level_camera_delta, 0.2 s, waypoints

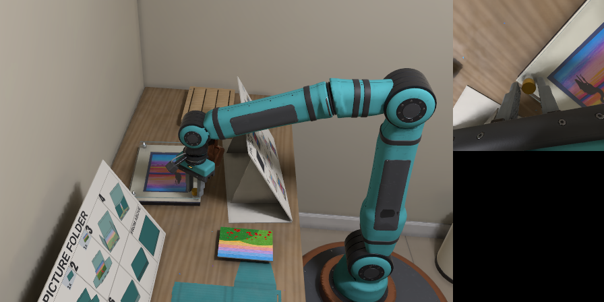R -56 946 1019, 0 100 -1, -81 0 58, 29. Base. Camera 1001, 3 61 79, 100 -4 0

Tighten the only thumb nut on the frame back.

R500499500500427500500 B500500500
